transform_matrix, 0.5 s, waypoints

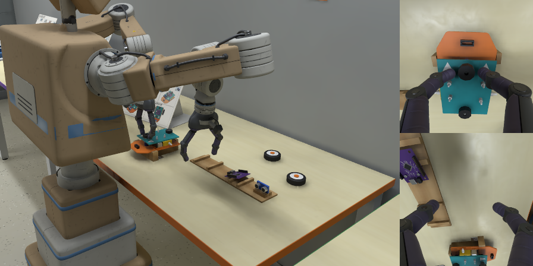R 298 -237 105, 2 14 -99, -98 17 0, 80, tips 0 -49 146, 0 48 147. L 280 47 84, 0 0 -100, 0 100 0, 33, tips 0 25 146, 0 -24 147. Base. Camera -373 -1062 613, 58 72 -38, 78 -63 1
right matrix: -0.173 -0.985 0.022 0.298 -0.975 0.174 0.136 -0.237 -0.138 0.002 -0.990 0.105; gripper: 0.080; thumb: 0.000 -0.049 0.146; index: 0.000 0.048 0.147
left matrix: -1.000 -0.003 -0.003 0.280 -0.003 1.000 0.000 0.047 0.003 0.000 -1.000 0.084; gripper: 0.033; thumb: 0.000 0.025 0.146; index: 0.000 -0.024 0.147
base: 0.000 0.000 0.000

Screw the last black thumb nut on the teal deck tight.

right matrix: -0.173 -0.985 0.022 0.298 -0.976 0.174 0.134 -0.237 -0.136 0.002 -0.991 0.105
left matrix: -0.664 -0.747 0.001 0.280 -0.747 0.664 -0.004 0.048 0.002 -0.003 -1.000 0.081
